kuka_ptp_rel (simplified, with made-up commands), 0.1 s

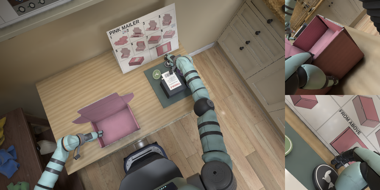R joints 53 39 -34 26 82 -45 -5, 640 -435 890, 1 0 -100, 100 1 1, 73, tips 13 -3 105, 18 82 106, 4 82 105. L joints 42 55 -60 92 -93 58 100, 416 171 886, 0 -7 -100, -1 100 -7, 5, tips 12 -46 102, 17 -63 105, 4 -64 104. Torso joints 350. Base. Camera 262 -54 1940, 24 -12 -96, -45 -89 0

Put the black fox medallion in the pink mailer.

R: GRIP(64.9)
R: SET_thumb({thumb_x 0.0, thumb_y 1.0, thumb_z 0.0})
R: SET_index({index_x 0.0, index_y -1.0, index_z 0.0})
R: SET_middle({middle_x 0.0, middle_y -1.0, middle_z 0.0})
L: GRIP(0.0)
